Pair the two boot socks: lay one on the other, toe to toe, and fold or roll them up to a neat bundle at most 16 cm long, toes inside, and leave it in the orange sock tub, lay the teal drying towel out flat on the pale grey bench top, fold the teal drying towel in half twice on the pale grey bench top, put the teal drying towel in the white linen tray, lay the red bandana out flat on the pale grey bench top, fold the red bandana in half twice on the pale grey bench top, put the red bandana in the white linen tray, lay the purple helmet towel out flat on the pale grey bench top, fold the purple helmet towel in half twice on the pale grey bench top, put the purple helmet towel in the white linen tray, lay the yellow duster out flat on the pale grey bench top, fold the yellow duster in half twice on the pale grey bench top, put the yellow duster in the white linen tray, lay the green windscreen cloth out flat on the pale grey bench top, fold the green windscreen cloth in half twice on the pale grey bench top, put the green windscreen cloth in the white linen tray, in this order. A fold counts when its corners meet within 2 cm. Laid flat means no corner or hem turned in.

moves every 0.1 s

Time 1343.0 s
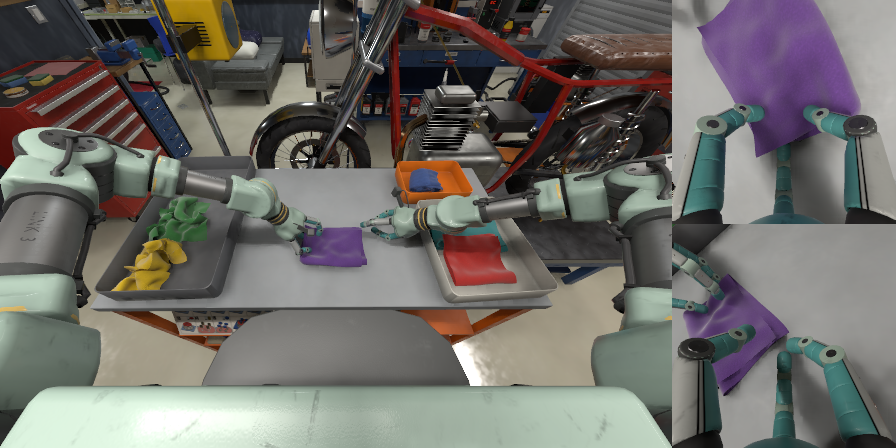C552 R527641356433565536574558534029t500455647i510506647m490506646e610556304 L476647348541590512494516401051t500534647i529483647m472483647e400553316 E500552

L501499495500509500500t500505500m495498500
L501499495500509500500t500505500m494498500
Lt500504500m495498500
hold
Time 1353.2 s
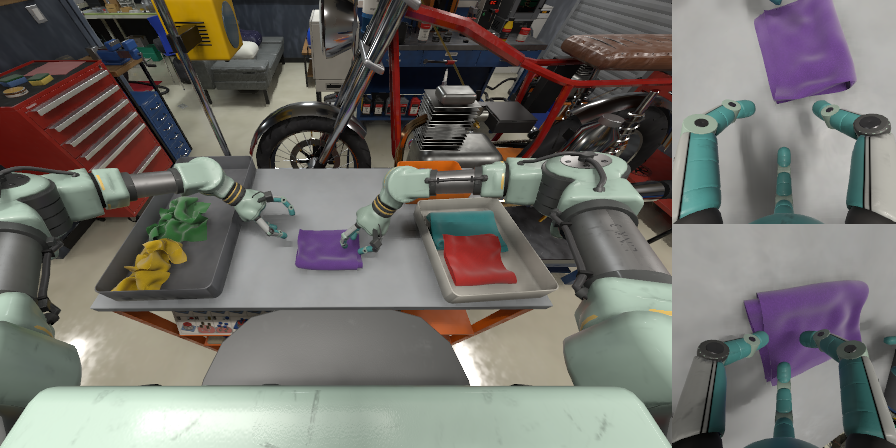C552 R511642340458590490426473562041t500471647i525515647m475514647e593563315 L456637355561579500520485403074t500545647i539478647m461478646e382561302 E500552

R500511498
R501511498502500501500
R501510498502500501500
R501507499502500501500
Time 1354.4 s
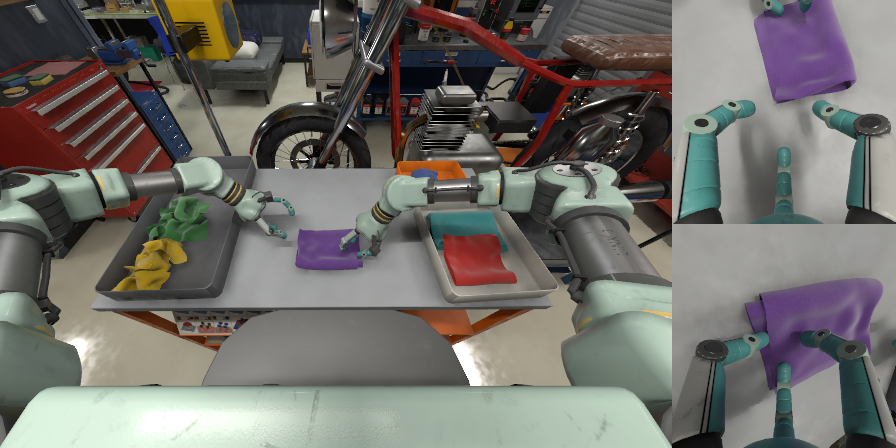C552 R511647340457590493427470562043t500471646i526515647m474515647e594566314 L456637355561579500520485403074t500545647i539478647m461478646e382561302 E500552

R500499501499507500500t500492501m497502500
hold
Rt500494501
hold
hold
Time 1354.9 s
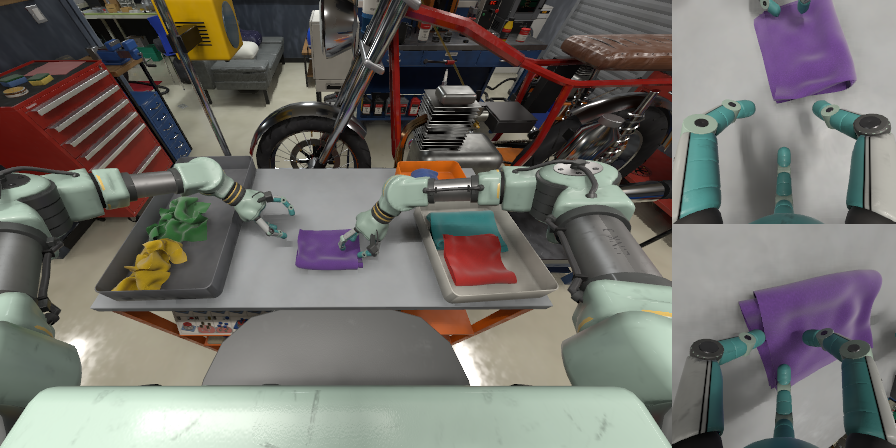C552 R511647341457590494430471565049t500467646i528516647m472516647e594566314 L456637355561579500520485403074t500545647i539478647m461478646e382561302 E500552

R501500500500503500500t500493501i503501500m497501500
R500500502499506500500t500492501
Rm498501500
Rt500494502
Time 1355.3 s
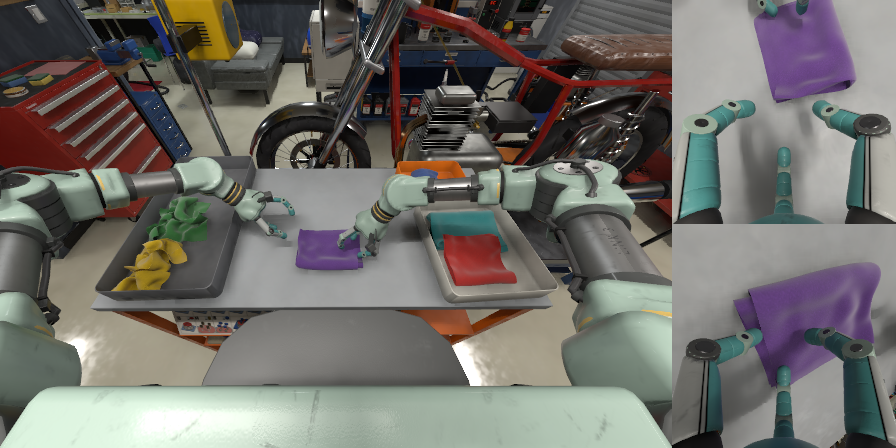C552 R511646342457590495433471569055t500464646i530517647m470517647e593565315 L456637355561579500520485403074t500545647i539478647m461478646e382561302 E500552

hold
R501501499
Rt500496501
hold
R501501500500502500500t500493501i503502500m497502500
R500501501500504500500t500492501
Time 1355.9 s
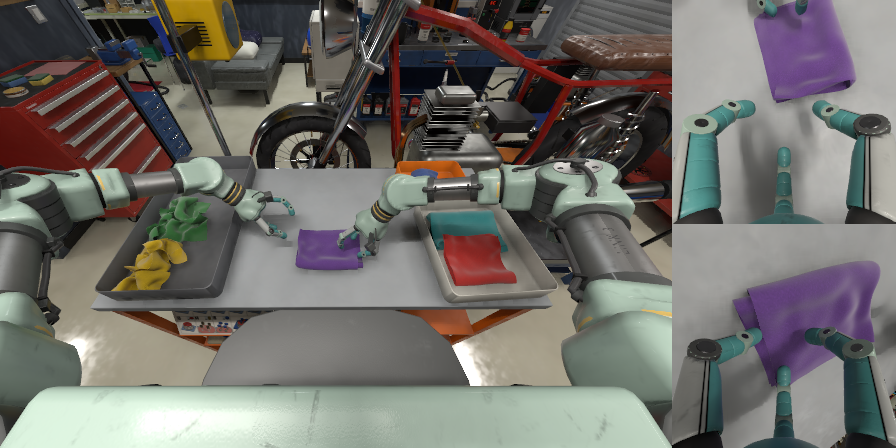C552 R511646342457590495434472570056t500463647i531518647m469518647e593565315 L456637355561579500520485403074t500545647i539478647m461478646e382561303 E500552

R500500501500505499500m497502500
Rt500493500
hold
hold
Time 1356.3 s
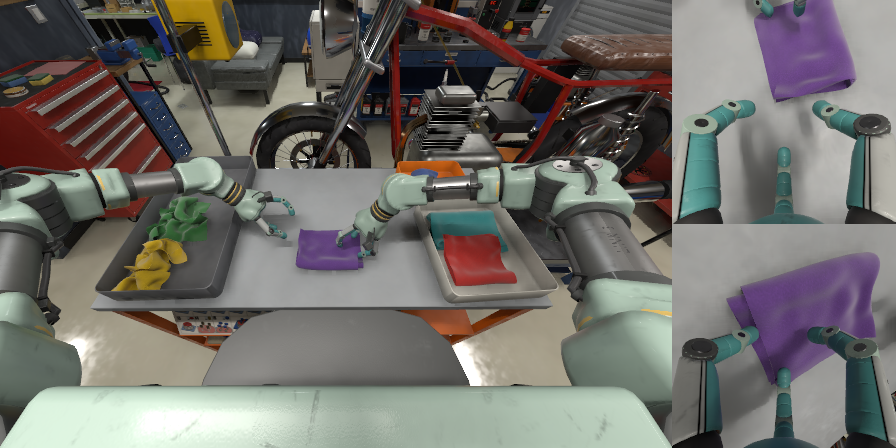C552 R511646343458590497437473572063t500459647i533519647m467519647e593564315 L456637355561579500520485403074t500545647i539478647m461478646e382561302 E500552

hold
Rt500502500i494497499m506497499
Rt500510498i488493496m512493496
R500502499499500500500t500515497i481489494m519489494
R500502500498500500500t500500501i505503501m495503501
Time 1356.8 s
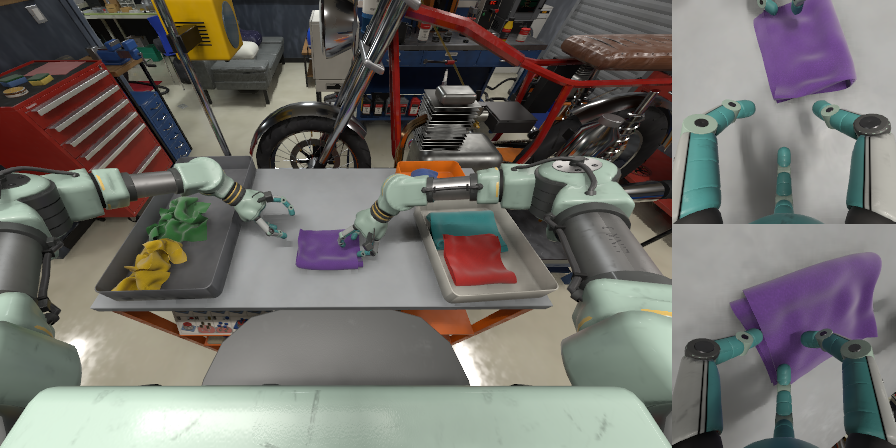C552 R511647343458591497437473573042t500467645i523513644m477513644e593565315 L456637355561579500520485403074t500545647i539478647m461478646e382561302 E500552

R499502500497500500500t500494502
R499500499497500500500
Rt500494501
Rt500494501m496502501
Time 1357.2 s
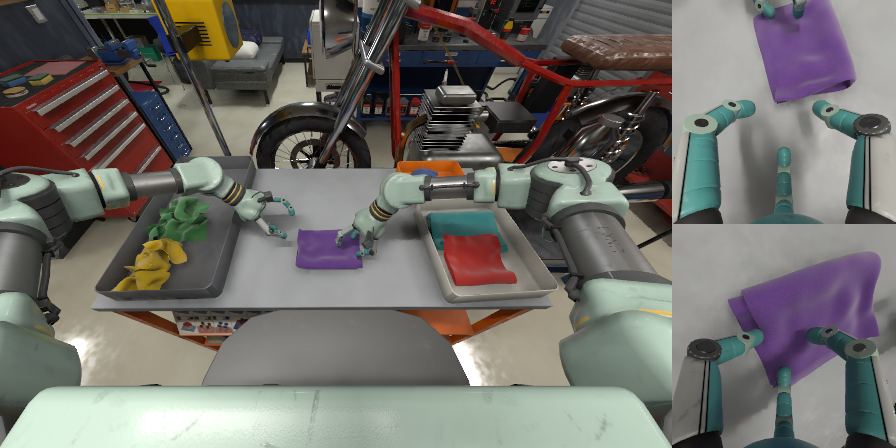C552 R510647343458590494437475573057t500465646i533519647m469518646e592565316 L456637355561579500520485403074t500545647i539478647m461478646e382561302 E500552

R501501498t500494501m496502501
Rt500494501m496502501
Rt500494501m495502501
R501501499500501500500t500490501i503502500m492504501
R501501501500503500500t500489501m491504501
R501501501500504500500t500489501m491504500
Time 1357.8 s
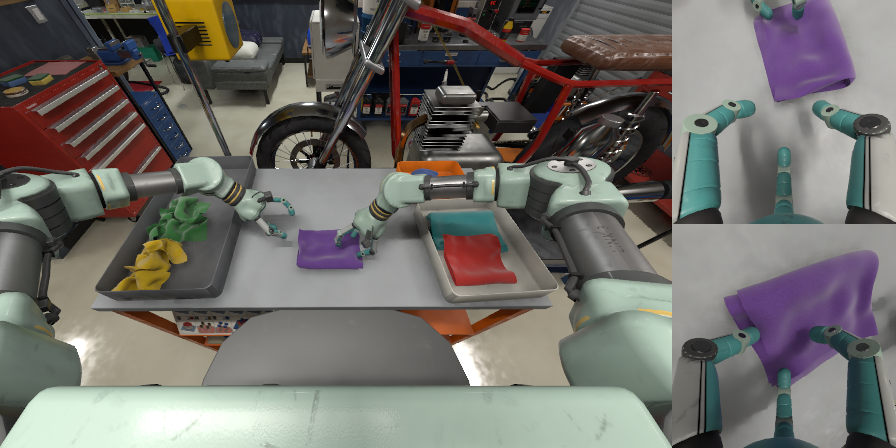C552 R510647344458590495438475575066t500459646i536521647m465520647e591565316 L456637355561579500520485403074t500545647i539478647m461478646e382561302 E500552

R501501500t500490501m492504500
hold
hold
Rt500502500i495497499m504497500
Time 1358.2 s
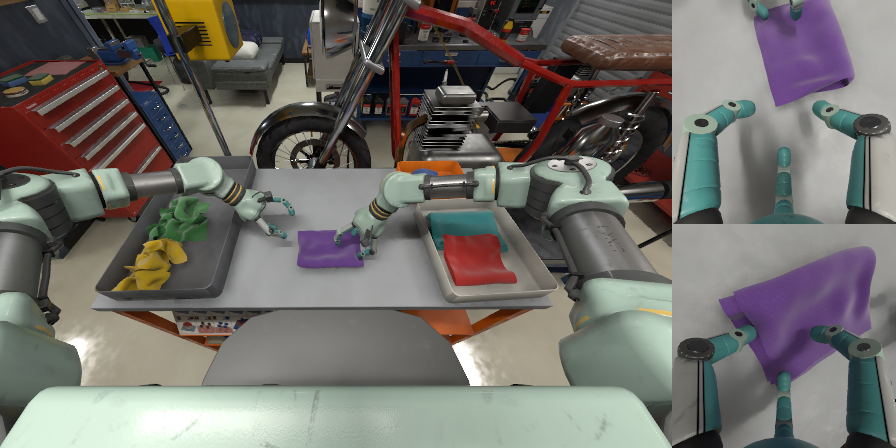C552 R510646344458590495440476576071t500456646i536521647m461523646e591565316 L456637355561579500520485403074t500545647i539478647m461478646e382561302 E500552

Rt500510499i488493497m513492498
R501502498500500500500t500513497i484490495m518490496
R500501500500501500500t500508499i491494498m511493498
R500499501500503500500t500497501i504502502m498501501
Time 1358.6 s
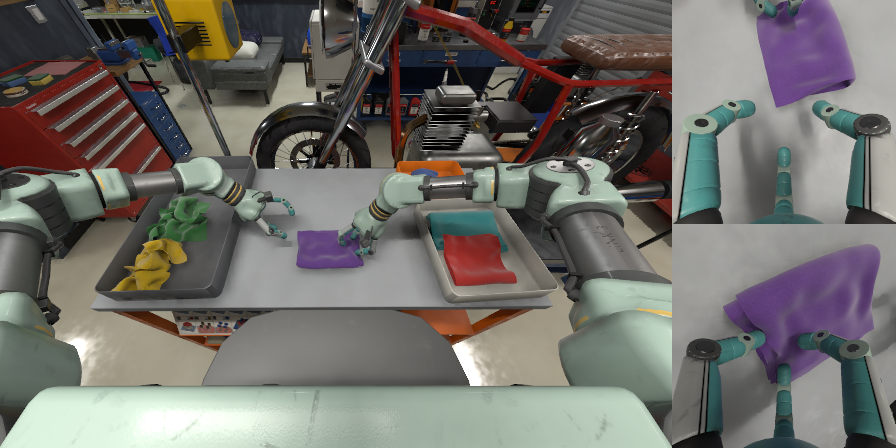C552 R510647344458591495440476576042t500467644i523513643m475514644e591565316 L456637355561579500520485403074t500545647i539478647m461478646e382561302 E500552

R500498501t500489502i515509504m487507503
R500498500t500488502i515509503m486508503
R500499499500501500500t500489501
Rt500491501m492505501
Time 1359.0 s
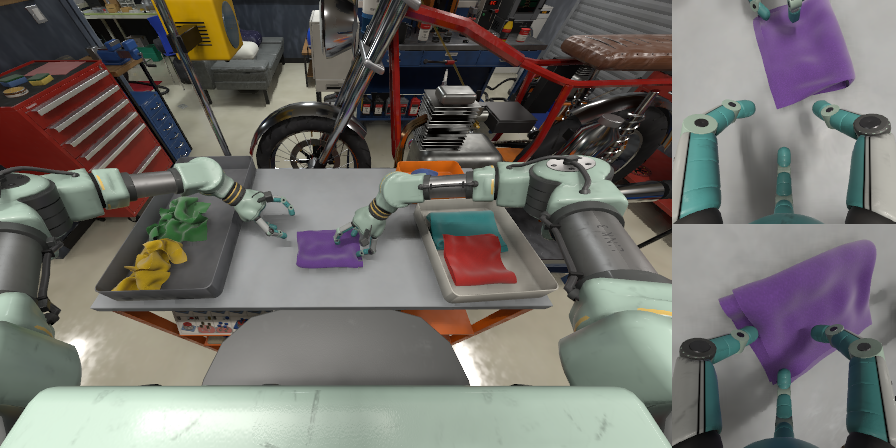C552 R510647345458591496442476578069t500458646i538522647m465521646e591565316 L456637355561579500520485403074t500545647i539478647m461478646e382561302 E500552

Rt500492501m493504500
Rt500493501m493504500
Rt500491501i503502500m492504500
R501501499500501500500t500489500i504502500m491504500
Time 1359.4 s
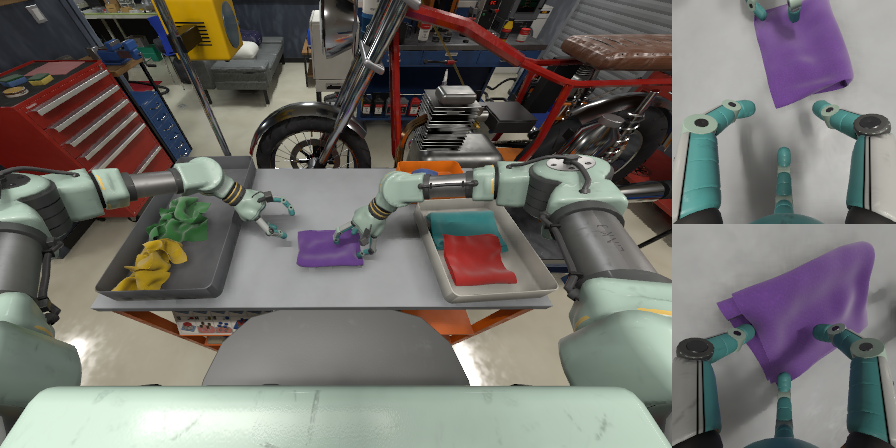C552 R510646345458591496442476578078t500454647i540523647m459524646e591564316 L456637355561579500520485403074t500545647i539478647m461478646e382561302 E500552

R500501501500502500500t500489500
R500501501500503500500
R501502500i501501500
Rt500502500i494497499m504498500
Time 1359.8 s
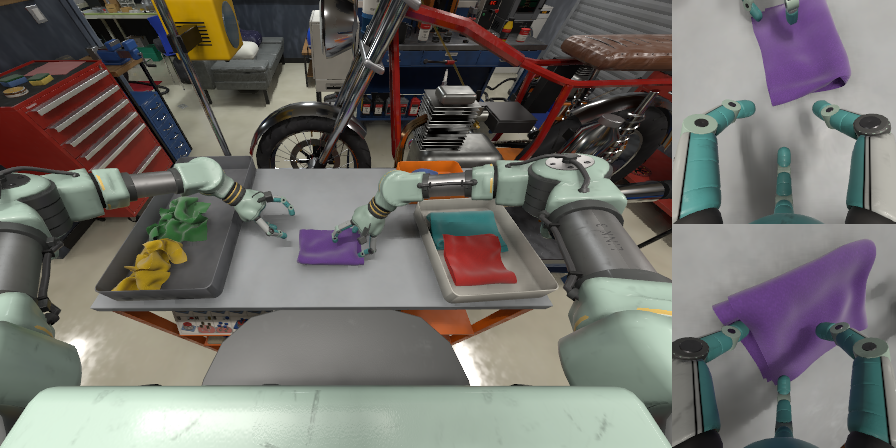C552 R509646346458591497444477579087t500448646i542524647m454526646e590564316 L456637355561579500520485403074t500545647i539478647m461478646e382561302 E500552

Rt500511499i487493498m513492499
Rt500517498i480489496m521488497
Rt500515498
Rt500512499i489494498m512493498
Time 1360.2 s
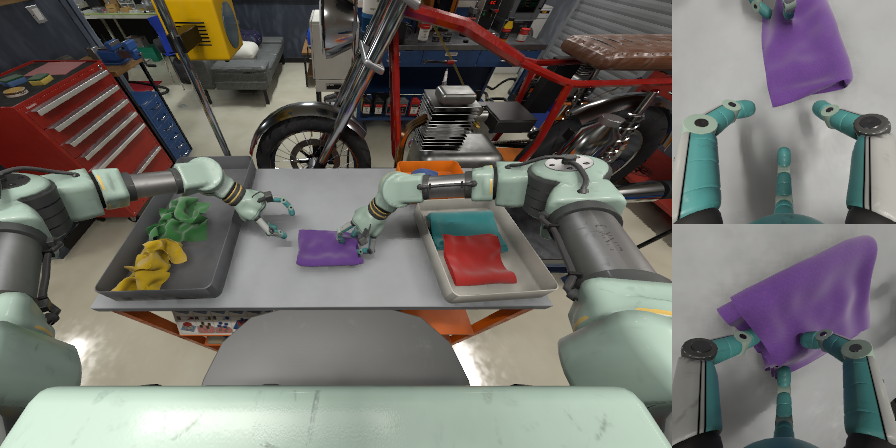C552 R510647345458591497444477579051t500463645i525515644m471517644e590565316 L456637355561579500520485403074t500545647i539478647m461478646e382561302 E500552

Rt500507500i496497500m505497500
Rt500504501i499499502m501499501
Rt500503501i499499501m501499501
hold
Ri499500501m501500501
Ri500500501m500500501
R501497499i501501502m499501501
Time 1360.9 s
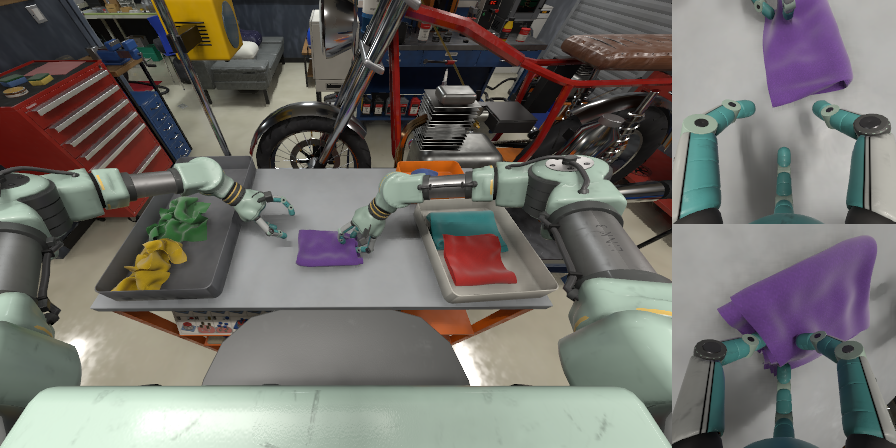C552 R510647345458591497444476579038t500471645i521512645m476514645e591565316 L456637355561579500520485403074t500545647i539478647m461478646e382561302 E500552

R504494501t500500501
R509492502
R517493502e510495496
R523493501t500501500 Le503499503
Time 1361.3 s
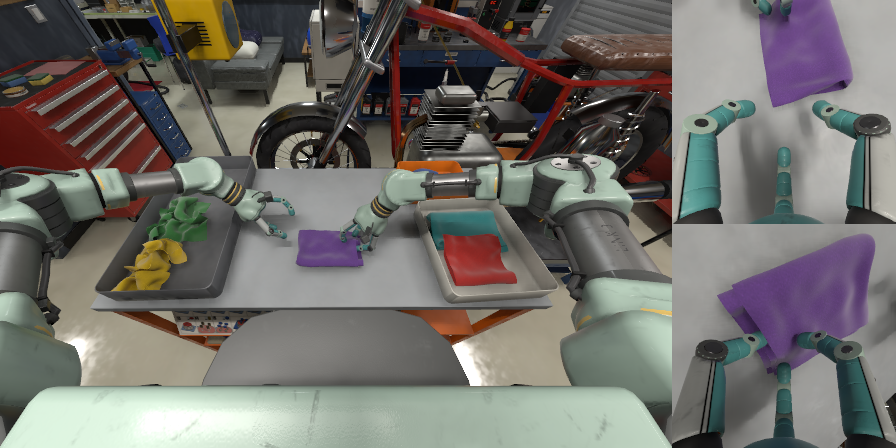C552 R512645346458591497444476579040t500471646i522513646m475514646e592563315 L456637355561579500520485403074t500545647i539478647m461478646e382561302 E500552

R526492501
R526489501t500493500i509505500m494503501
R525487500t500484500i516509500m487508501
R522487499t500481500i519511500m483510500
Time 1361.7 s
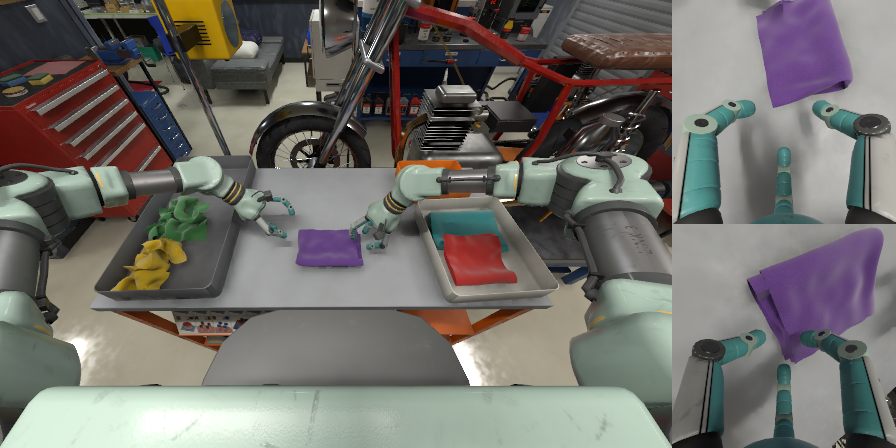C552 R519643347458591497444476579046t500468646i526515647m473516646e598561312 L456637355561579500520485403074t500545647i539478647m461478646e382560302 E500552

R517488498m487507500
R511491498
R506494498
hold
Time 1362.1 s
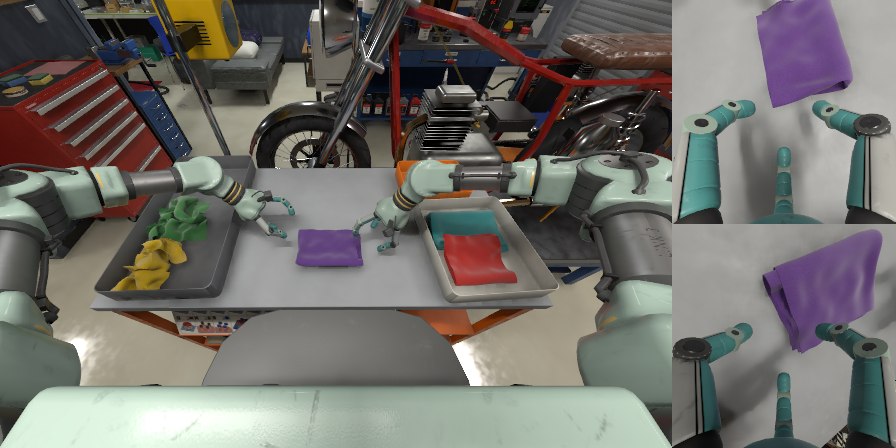C552 R524639346458591497444476579081t500452646i542524646m458524647e602559310 L456637355561579500520485403074t500545647i539478647m461478646e382560303 E500552

hold
hold
R498499499499503497500t500504500i497498500m503499500
R495498499498506494500t500512500i490494500m510494500
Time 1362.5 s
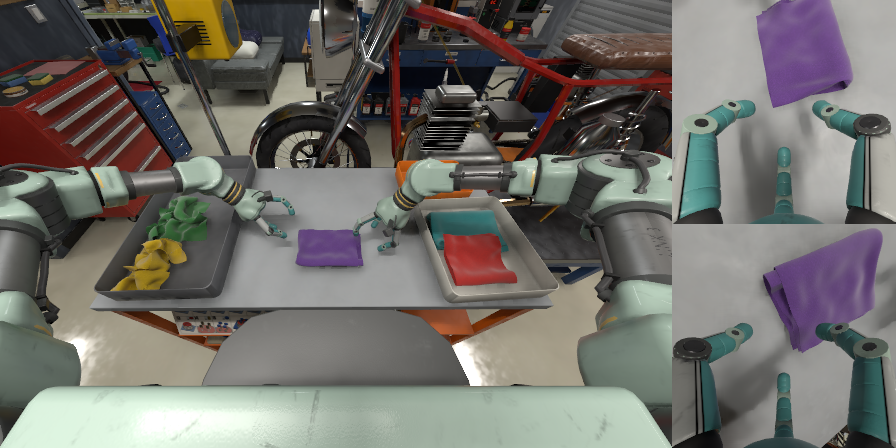C552 R524639346459591497445477580078t500453646i541524646m459524647e602559310 L456637355561579500520485403074t500545647i539478647m461478646e382560303 E500552

R490498498497511490500t500512500i490494500m510494500
R486497498497514487500t500512500i490494500m510494500
R484498498497516485500t500512500i490494500m511494500
R484498498496517484500t500511500i490494500m511494500
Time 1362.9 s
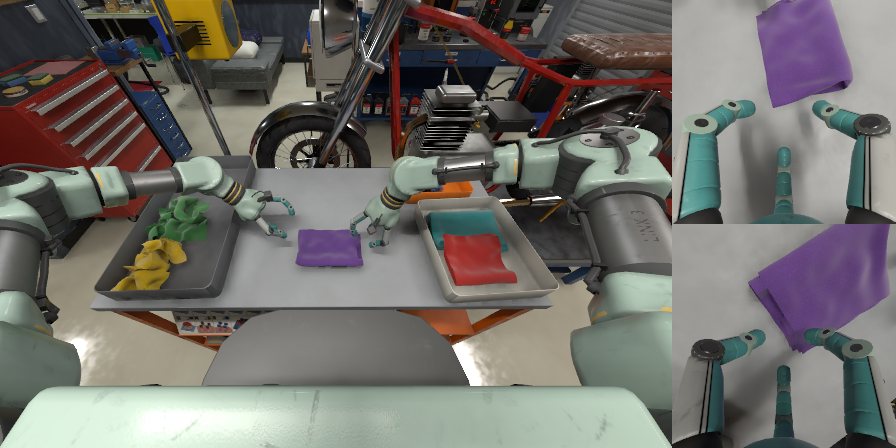C552 R520639346472596499455488588048t500470646i528516647m472516647e594553315 L456637355561579500520485403074t500545647i539478647m461478646e382560303 E500552

R485498498496518484500t500503499i495497499m505497499
R486497498496518485500t500502500i498499500m502499500
R488497499497515487500t500502500i497498499m504498499
R491497499498511490500t500509498i490494497m510494497
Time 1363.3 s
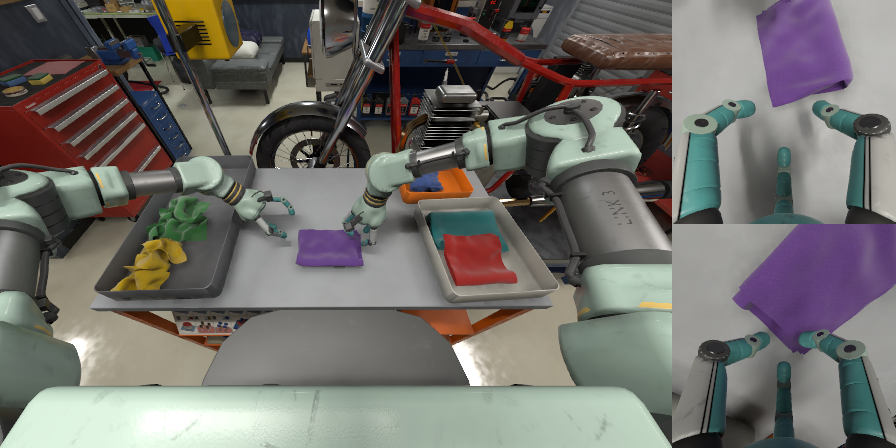C552 R516639346487599499471498596037t500474646i523514646m477513646e581546321 L456637355561579500520485403074t500545647i539478647m461478646e382560302 E500552

R495498499499507494500t500501500i499499500m502499500
Rt500505498i493496497m507496497
Rt500497502i503502502m496502502
hold
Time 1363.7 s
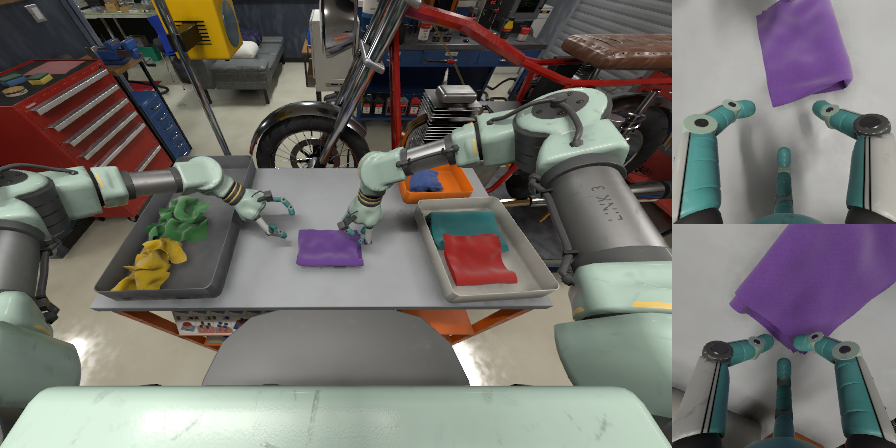C552 R515639346491600498476499597026t500478645i518510644m482510645e576544322 L456637355561579500520485403074t500545647i539478647m461478646e383560302 E500552

hold
hold
Rt500499500i506503501
Ri509505503
Ri509505503
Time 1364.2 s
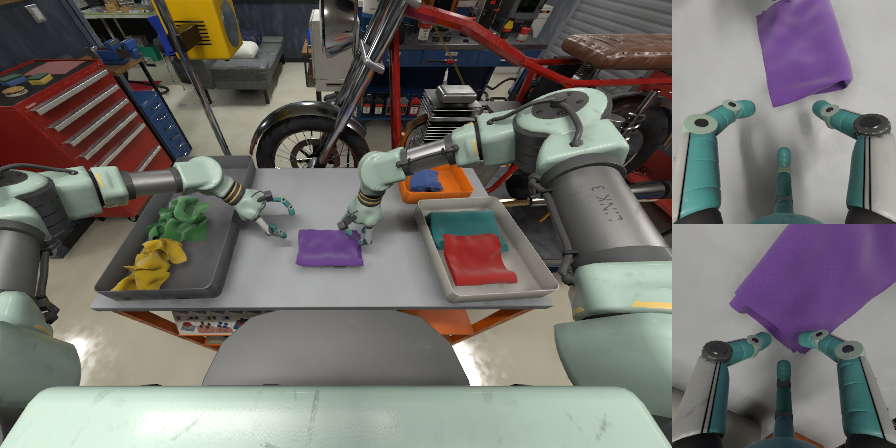C552 R515639346491600498476499597038t500474647i526515648m478512647e576544322 L456637355561579500520485403074t500545647i539478647m461478646e382560302 E500552

Ri509505502
Ri509505502
Ri509505501
Ri509506501
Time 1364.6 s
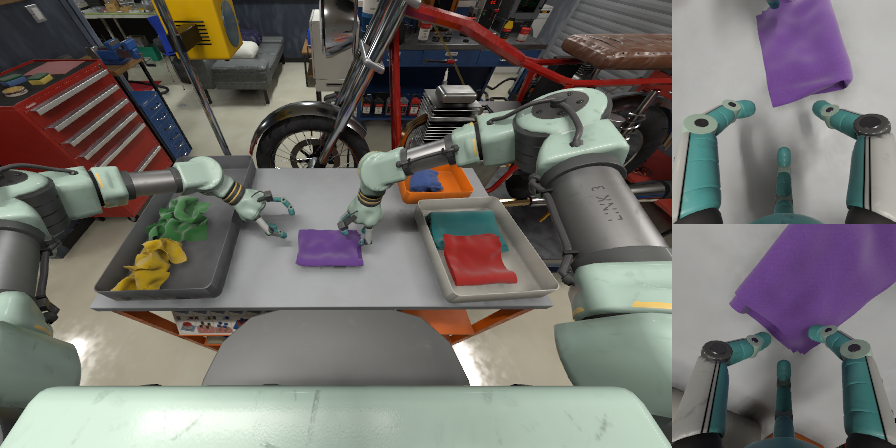C552 R515639346491600498476499597045t500474647i535520650m478512647e576544322 L456637355561579500520485403074t500545647i539478647m461478646e382560302 E500552

Ri509506500
Ri509506500
Ri510505500
Ri510505499
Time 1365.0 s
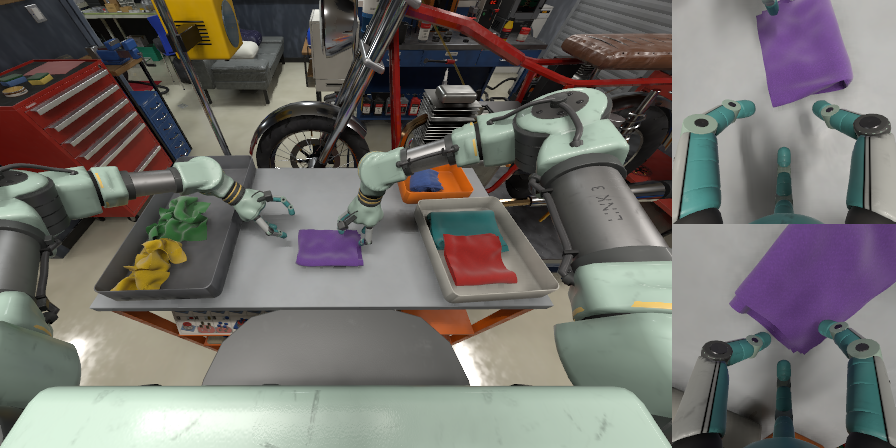C552 R515639346491600498476499597054t500474647i547527651m478512647e576544322 L456637355561579500520485403074t500545647i539478647m461478646e382560302 E500552

Ri510505499
Ri509506499
Ri509506498
Ri509506498
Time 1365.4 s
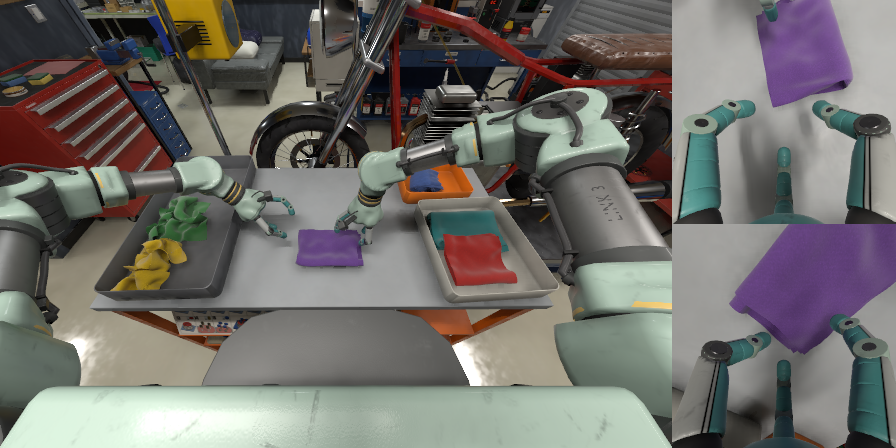C552 R515639346491600498476499597063t500474647i558534650m478512647e576544322 L456637355561579500520485403074t500545647i539478647m461478646e382560302 E500552

Ri510505497
R502499498i510505497
Ri509505496
Ri509505496
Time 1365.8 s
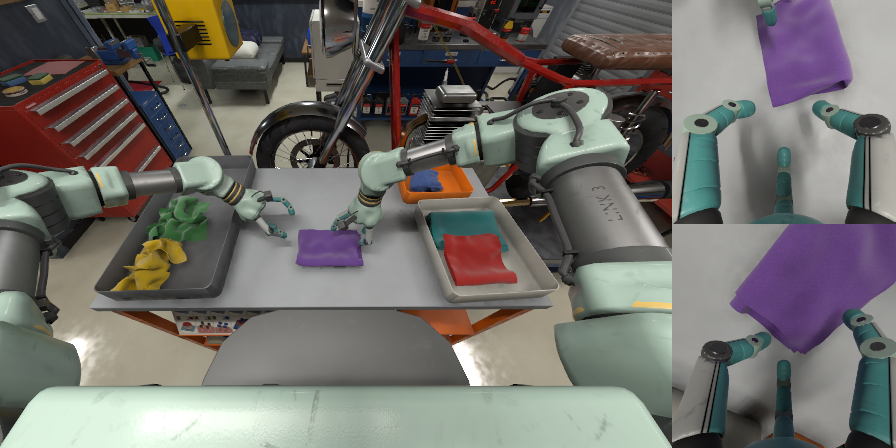C552 R515639346491600498476499597072t500474647i569540646m478512647e576544322 L456637355561579500520485403074t500545647i539478647m461478646e382560302 E500552

Ri509505496
Ri509505495
Ri509505495
Ri509505495
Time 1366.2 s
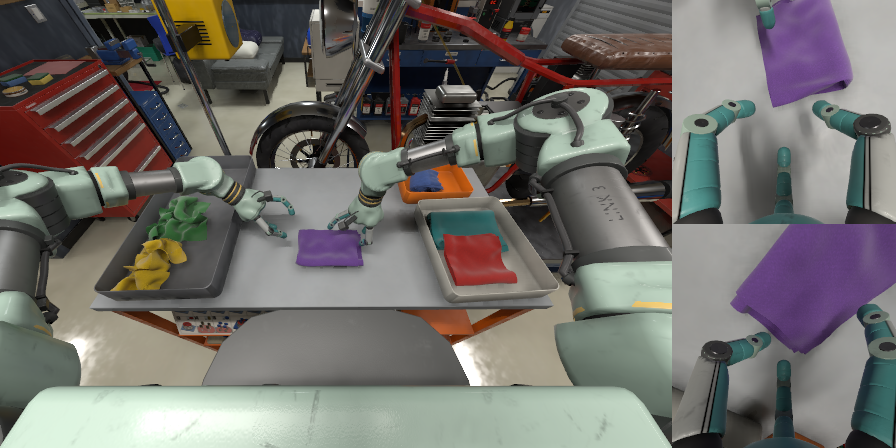C552 R516639346491600498476499597079t500474647i580546641m478512647e576544322 L456637355561579500520485403074t500545647i539478647m461478646e382560302 E500552

R500500499i507504496
R499503499i506504496
R497508499
R496513499
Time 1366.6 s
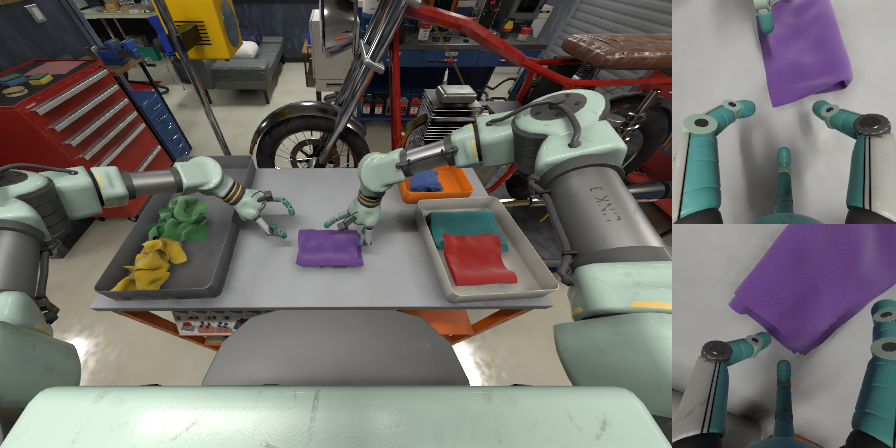C552 R515640346491600498476499597086t500474647i588551636m478512647e575545322 L456637355561579500520485403074t500545647i539478647m461478646e382560302 E500552

R496517499
R497519499
R498517499
R500514498
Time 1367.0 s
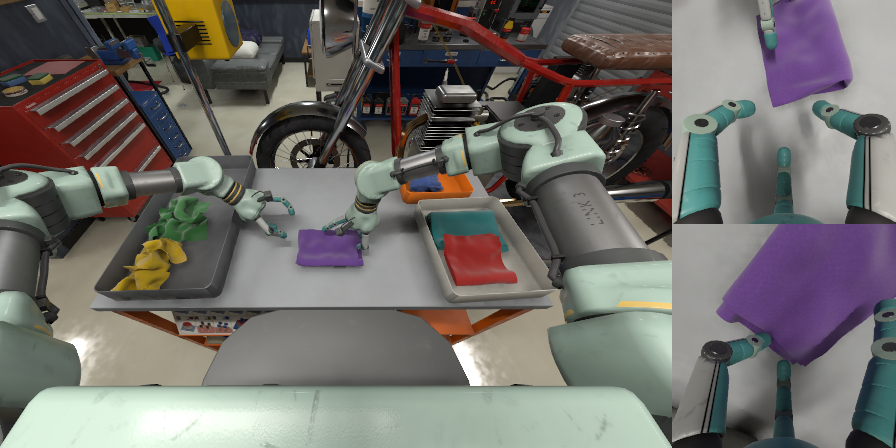C552 R514646346491600498476500597086t500474647i588551636m478512647e573549323 L456637355561579500520485403074t500545647i539478647m461478646e382560302 E500552

R501509498
R501504498500500500500
R501501499
hold
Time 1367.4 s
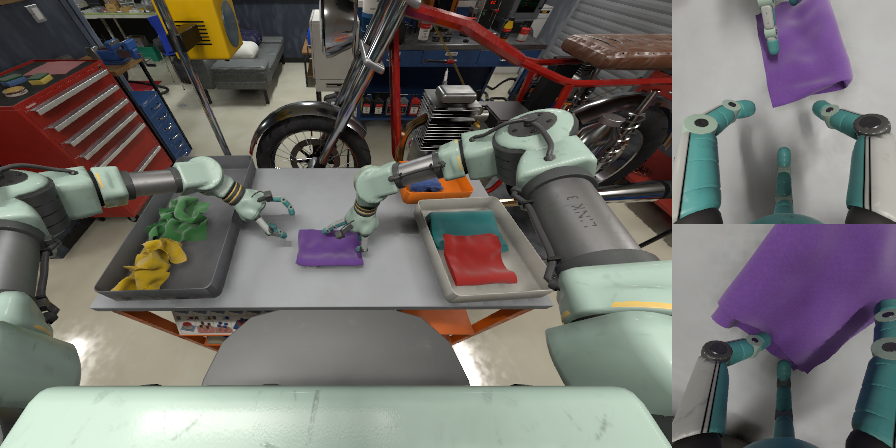C552 R514648346491600498476500597086t500474647i588551636m478512647e573551323 L456637355561579500520485403074t500545647i539478647m461478646e382560303 E500552

hold
Rt500492500
hold
Rt500492500
Rt500491500
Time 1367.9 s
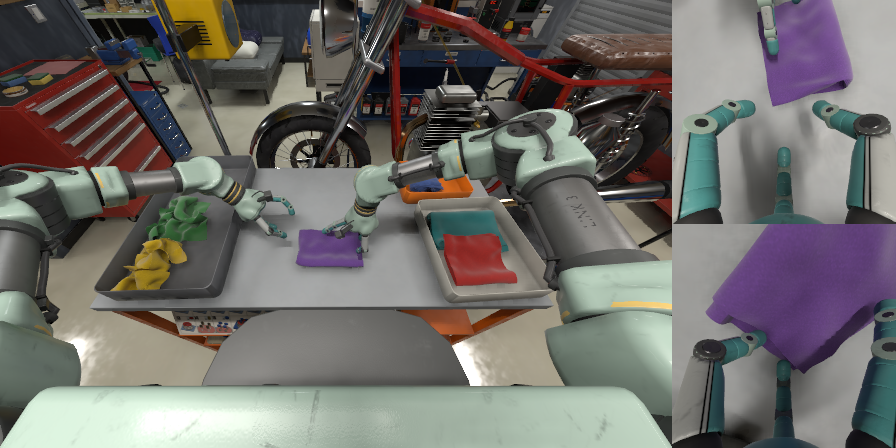C552 R514648346491600498476500597090t500468647i588551636m478512646e573551323 L456637355561579500520485403074t500545647i539478647m461478646e382560303 E500552

hold
hold
hold
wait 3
Rt500490500
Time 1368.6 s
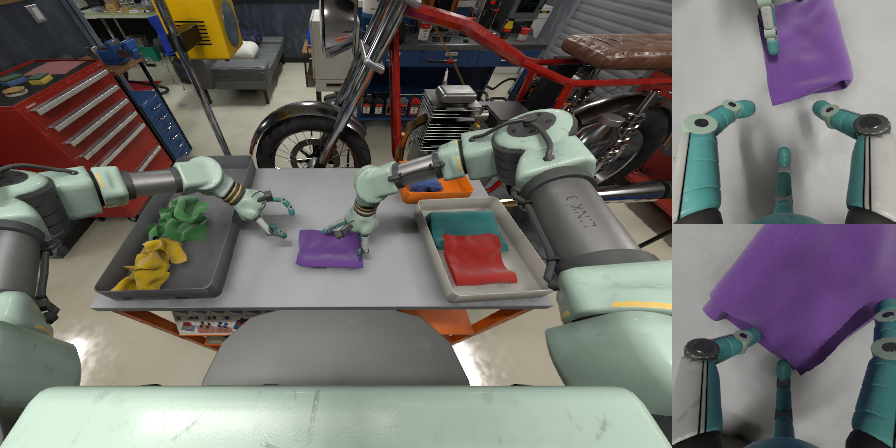C552 R514648346491600498476500597094t500462646i588551636m478512646e573551323 L456637355561579500520485403074t500545647i539478647m461478646e382560303 E500552

hold
hold
hold
hold
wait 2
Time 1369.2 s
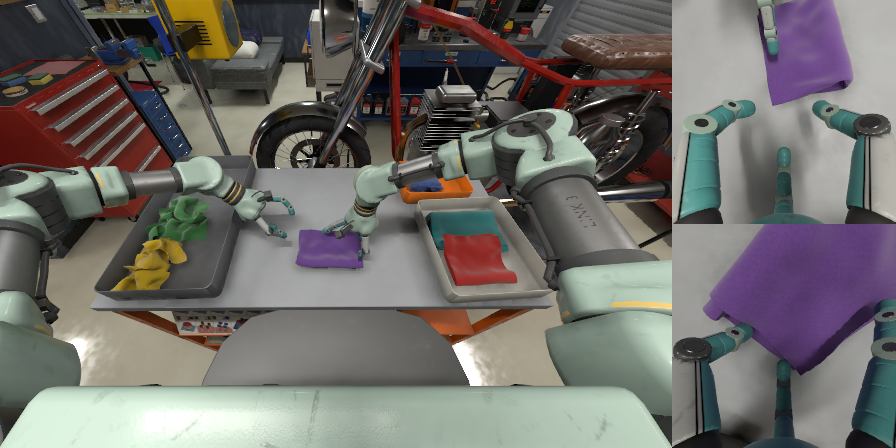C552 R514648346492600498476499597100t500452646i588551636m478512646e573551323 L456637355561579500520485403074t500545647i539478647m461478646e382560303 E500552

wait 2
R501494498
R501489498500501500500
R502484499499507502500
R504482499499513505500t500499500
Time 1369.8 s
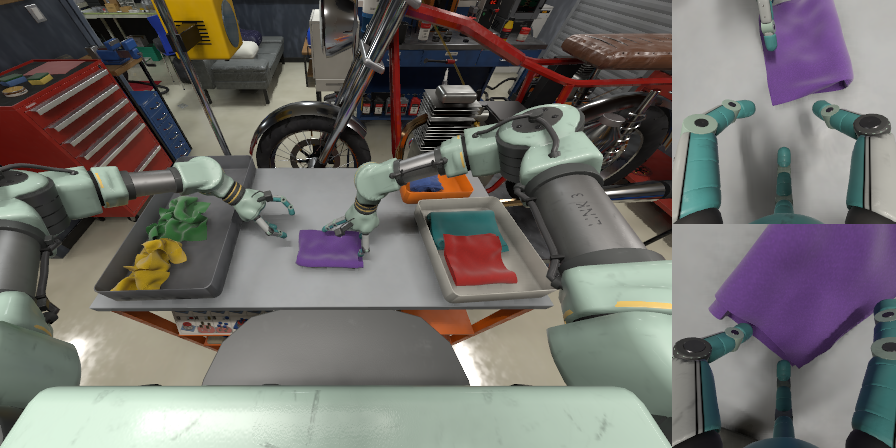C552 R514646346491600498477500597101t500452646i588551636m478512647e573549323 L456637355561579500520485403074t500545647i539478647m461478646e382560302 E500552

R507484499498518507500
R509486499498521508500e520492494
R511489499498521509500
R511491498497521509500
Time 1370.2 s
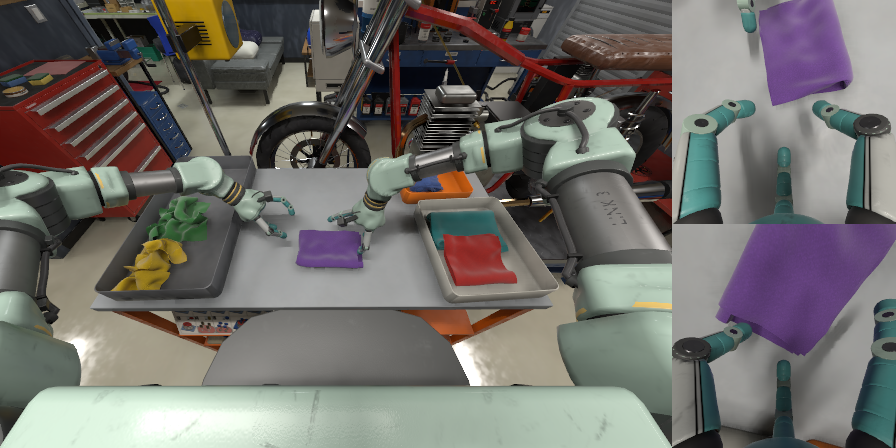C552 R516641346481598499502501600102t500451646i588551636m478512647e580546321 L456637355561579500520485403074t500545647i539478647m461478646e382560302 E500552

R514492499496520511500
R517492498495519512500
R522493498494519513500
R524495498494518513500
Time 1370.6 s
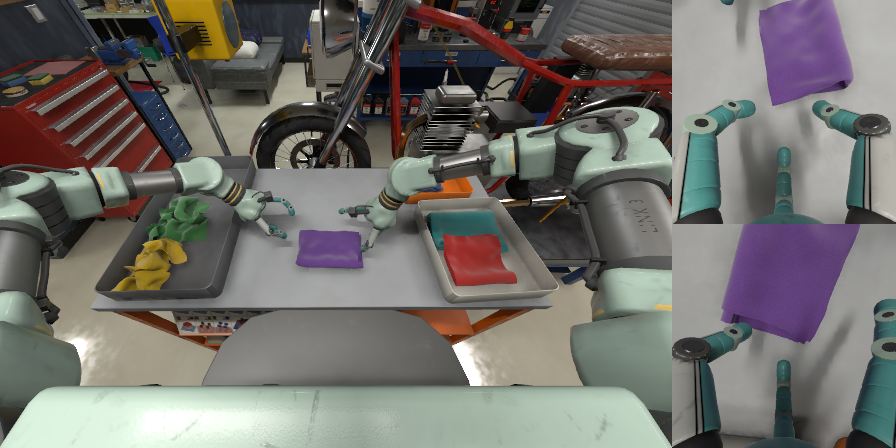C552 R520639346470595499520507598102t500451646i588551636m478512647e591547317 L456637355561579500520485403074t500545647i539478647m461478646e383561302 E500552

R523497498495515511500
R518498499497511508500
R511498499498507505500
hold
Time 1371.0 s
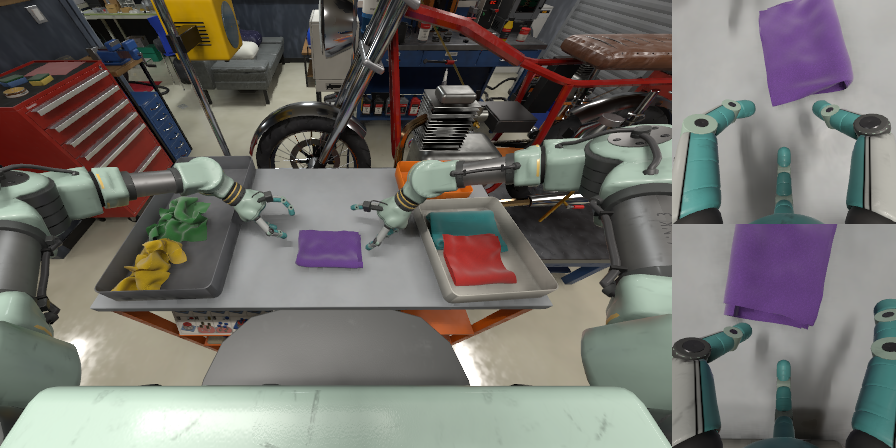C552 R526639346460592500534515593102t500451646i588551636m478512647e600550312 L456637355561579500520485403074t500545647i539478647m461478646e382561303 E500552

hold
hold
hold
hold
Rt500509501
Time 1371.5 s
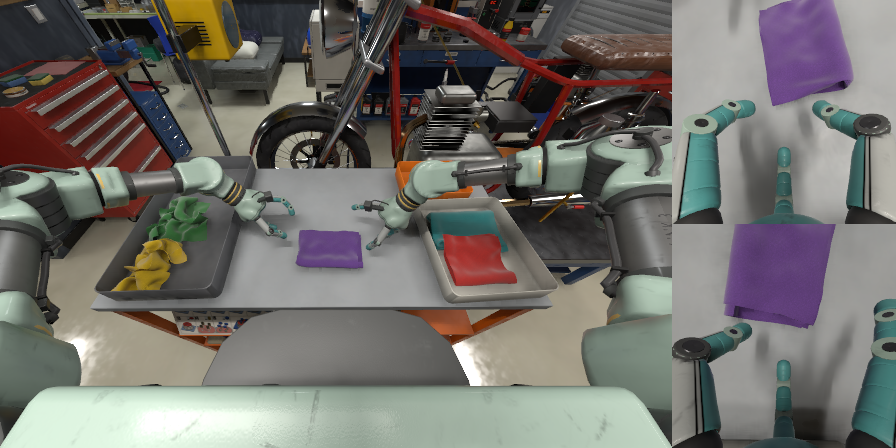C552 R526639346460592500534515593102t500451646i588551636m478512647e601550311 L456637355561579500520485403074t500545647i539478647m461478646e382561303 E500552

Rt500508501
Rt500508501
Rt500509501
Rt500509500
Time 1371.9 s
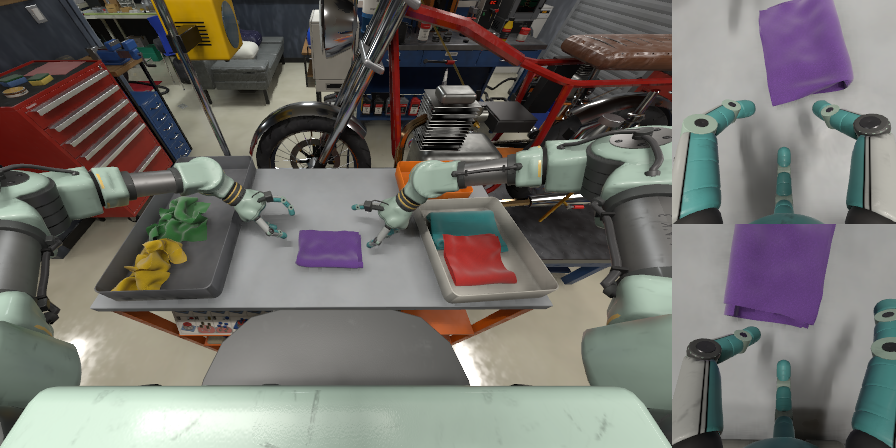C552 R526639346460592500534515593094t500463648i588551636m478512647e601550311 L456637355561579500520485403074t500545647i539478647m461478646e382560303 E500552

Rt500510500
Rt500510499
Rt500508499
hold
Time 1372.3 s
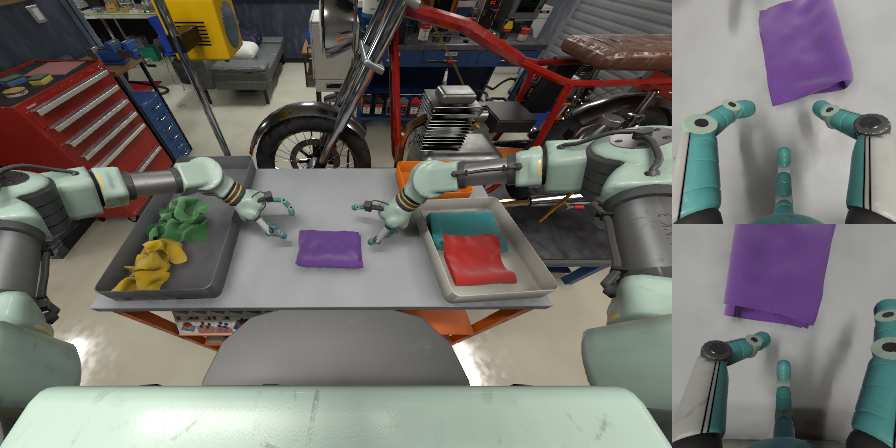C552 R526639346460592500534515593087t500474647i588551636m478512647e601550311 L456637355561579500520485403074t500545647i539478647m461478646e382560303 E500552

hold
hold
R498499499501497498500
R495500499502493496500
R491500498503488493500
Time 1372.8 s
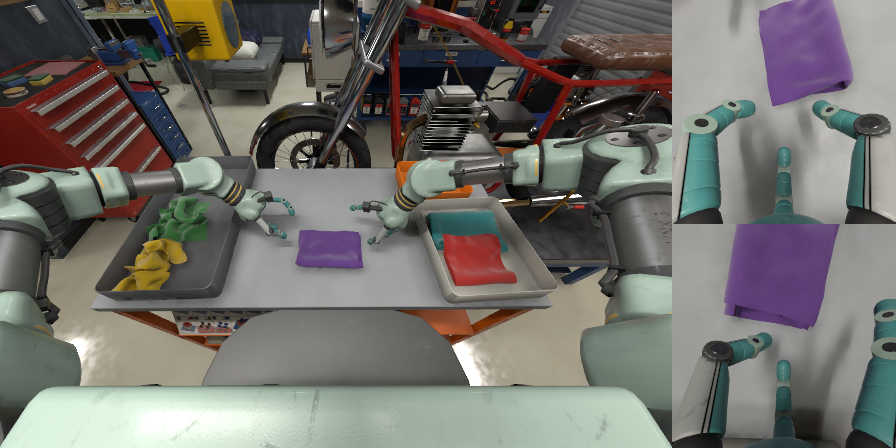C552 R525639346462592499531513594086t500475647i588551636m478512647e600550312 L456637355561579500520485403074t500545647i539478647m461478646e382561303 E500552

R489501498504485491500
R487501498504483490500
R487502498504483490500
R487502498504482490500
